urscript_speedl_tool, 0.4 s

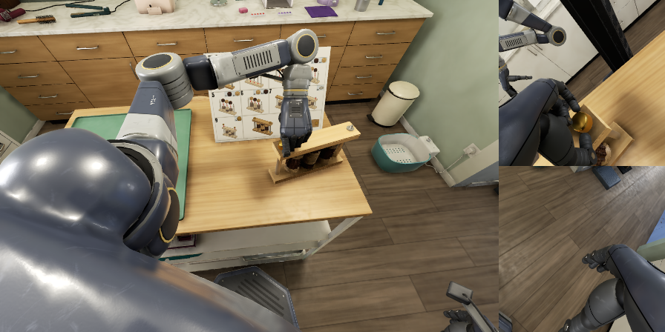R 409 558 -50, -19 98 -8, 91 21 35, 96, tips 15 -12 123, 21 106 124, 4 106 125, -13 107 122, -28 104 102. L 95 430 358, 0 100 0, 1 0 100, 20, tips 16 -22 106, 17 -72 108, 7 -43 71, -10 -40 61, -22 -40 55. Base. Head 33 56. Camera 1446, 0 83 56, 100 0 0

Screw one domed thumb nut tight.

speedl(in_tool([0.000, 0.000, 0.000, 0.00, 0.00, 0.00]), a=5) # right
rq_move(0) # right
set_thumb([0.000, 0.000, 0.000]) # right
set_index([0.000, 0.000, 0.000]) # right
set_middle([0.000, 0.000, 0.000]) # right
set_ring([0.000, 0.000, 0.000]) # right
set_little([0.000, 0.000, 0.000]) # right
speedl(in_tool([0.001, 0.006, 0.001, -0.02, 0.00, -1.41]), a=5) # left
rq_move(202) # left
set_thumb([0.000, 0.000, 0.000]) # left
set_index([0.001, 0.003, 0.000]) # left
set_middle([-0.002, 0.000, 0.003]) # left
set_ring([0.000, 0.000, 0.005]) # left
set_little([-0.001, 0.000, 0.002]) # left
set_base([0.000, 0.000, 0.000])
set_head([0.00, 0.00])
